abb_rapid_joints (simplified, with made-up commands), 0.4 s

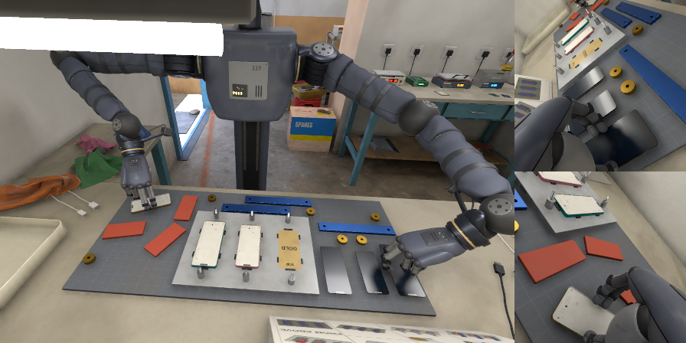R joints 113 83 -145 136 35 -38 53, 384 -275 30, 0 0 -100, 92 40 0, 36, tips 15 22 124, 23 72 125, 6 74 125, -10 42 57, -22 41 52. L joints 66 51 -69 52 115 -85 -96, 564 392 30, 0 0 -100, 1 100 0, 40, tips 15 -20 124, 23 -73 125, 6 -76 125, -10 -43 56, -22 -42 51. Torso joints 653. Base. Camera 899 58 533, -80 -2 -60, -4 100 2
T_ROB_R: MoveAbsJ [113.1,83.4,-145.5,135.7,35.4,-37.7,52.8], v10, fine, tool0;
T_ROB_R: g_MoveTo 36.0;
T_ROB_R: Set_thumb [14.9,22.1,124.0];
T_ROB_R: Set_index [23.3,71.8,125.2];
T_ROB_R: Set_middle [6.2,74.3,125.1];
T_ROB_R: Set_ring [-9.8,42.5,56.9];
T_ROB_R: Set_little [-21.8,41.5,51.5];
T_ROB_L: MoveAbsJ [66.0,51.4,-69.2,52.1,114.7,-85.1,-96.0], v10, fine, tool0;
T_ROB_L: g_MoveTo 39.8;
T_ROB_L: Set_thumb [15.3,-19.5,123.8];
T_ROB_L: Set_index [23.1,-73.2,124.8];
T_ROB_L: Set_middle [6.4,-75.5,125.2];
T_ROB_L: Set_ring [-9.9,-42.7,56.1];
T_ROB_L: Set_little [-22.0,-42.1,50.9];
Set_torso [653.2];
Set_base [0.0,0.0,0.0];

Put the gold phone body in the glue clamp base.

T_ROB_R: MoveAbsJ [105.9,77.7,-129.4,136.7,47.4,-41.9,45.7], v200, fine, tool0;
T_ROB_R: g_MoveTo 21.3;
T_ROB_R: Set_thumb [15.4,29.8,122.8];
T_ROB_R: Set_index [23.3,69.3,124.8];
T_ROB_R: Set_middle [6.2,69.5,123.8];
T_ROB_R: Set_ring [-10.6,43.2,55.6];
T_ROB_R: Set_little [-21.4,41.2,51.6];
T_ROB_L: MoveAbsJ [65.8,51.1,-68.7,51.7,114.1,-85.4,-96.1], v10, fine, tool0;
T_ROB_L: g_MoveTo 24.8;
T_ROB_L: Set_thumb [16.2,-28.8,122.2];
T_ROB_L: Set_index [22.7,-70.4,124.4];
T_ROB_L: Set_middle [6.3,-69.8,124.2];
T_ROB_L: Set_ring [-10.0,-42.9,56.0];
T_ROB_L: Set_little [-21.7,-42.1,50.7];
Set_torso [651.5];
